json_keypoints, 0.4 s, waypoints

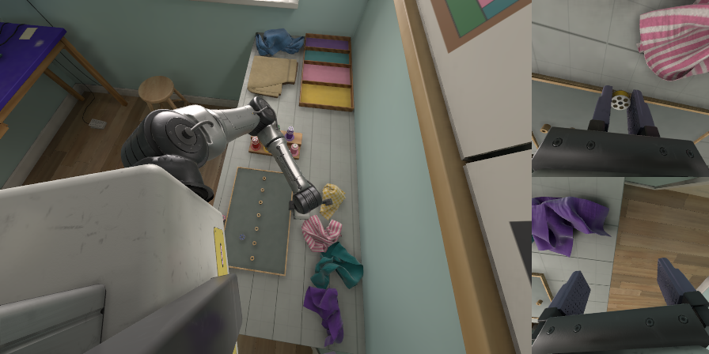R 293 -321 148, 0 0 -100, 0 -100 0, 94. L 333 170 61, 0 0 -100, -26 -97 0, 24. Head 79 69. Camera 171 55 814, 7 36 -93, 98 -20 0
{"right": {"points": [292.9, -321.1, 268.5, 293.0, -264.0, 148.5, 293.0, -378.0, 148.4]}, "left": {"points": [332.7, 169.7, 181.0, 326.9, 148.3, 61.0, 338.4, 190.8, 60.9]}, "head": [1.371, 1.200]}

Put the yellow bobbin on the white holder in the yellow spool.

{"right": {"points": [292.9, -321.5, 268.6, 292.9, -264.4, 148.6, 292.9, -378.4, 148.6]}, "left": {"points": [309.4, 305.1, 228.7, 304.6, 287.7, 108.7, 313.9, 322.2, 108.6]}}
